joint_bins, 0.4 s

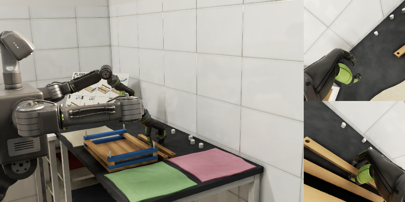R joints 92 16 -102 80 -123 66 -104, 605 -25 15, 0 0 -100, 100 -2 0, 20, tips 15 28 125, 24 63 125, 7 63 126, -10 40 66, -21 39 59. L joints 78 47 -58 81 64 -76 21, 619 288 128, 0 0 -100, -99 14 0, 32, tips 15 -23 124, 23 -70 125, 6 -70 125, -10 -40 66, -21 -39 60. Torso joints 305. Base. Camera -142 -1356 549, 47 86 -21, 87 -49 -3

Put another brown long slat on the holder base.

135 130 132 131 135 134 124 6 129 142 123 127 123 126 127 123 125 128 128 126 128 128 126 128 128 128 128 128 128 128 86 128 128 128 128 128 128 128 128 128 128 128 128 128 128 128 128 128 128 128
